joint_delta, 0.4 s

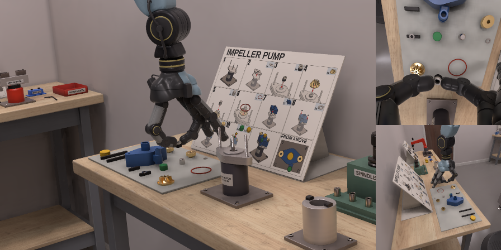R joints 20 49 -8 109 15 23 -56, 615 -279 935, 0 0 -100, 96 27 0, 10, tips 0 -19 158, 30 109 169, 0 14 160, -30 109 169. Torso joints 680. Base. Camera 226 -1652 1334, 28 93 -24, 95 -31 -8

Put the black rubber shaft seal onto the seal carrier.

R514477486455482571497490t500502499i500494503m500495498r500495503 B500500500
